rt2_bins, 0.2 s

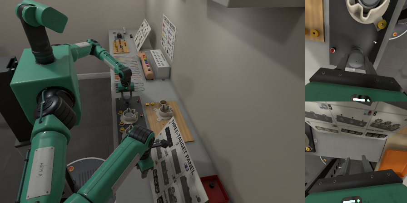R 339 -424 198, 0 0 -100, 15 -99 0, 36. L 440 259 50, 0 0 -100, -99 15 0, 49. Base. Camera 215 -825 900, 29 73 -62, 94 -34 3

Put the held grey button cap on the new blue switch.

0 128 128 128 128 128 128 171 128 128 124 128 128 128 164 128 128 128
